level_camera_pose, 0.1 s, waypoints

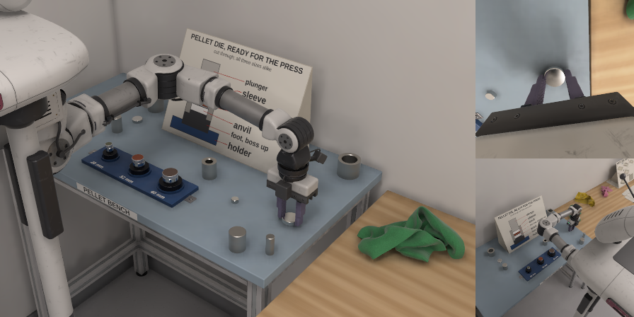R 125 973 1275, 0 100 2, 78 1 -62, 38. Base. Camera 992, 0 54 84, 100 0 0
R531743569500600502578501438038 B500500500

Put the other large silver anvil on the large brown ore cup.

R528735570500600502579501438032
